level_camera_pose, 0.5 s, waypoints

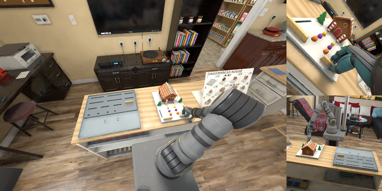R 325 671 377, 1 100 2, -24 -2 97, 6, tips 12 28 105, 20 46 105, 6 45 106. Base. Camera 1554, 0 76 65, 100 0 0
R581668344501600502476498597006t500500500i500500500m500500500 B500500500

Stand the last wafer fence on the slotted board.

R581660344501600502476498597021t500495500i500509501m500511500
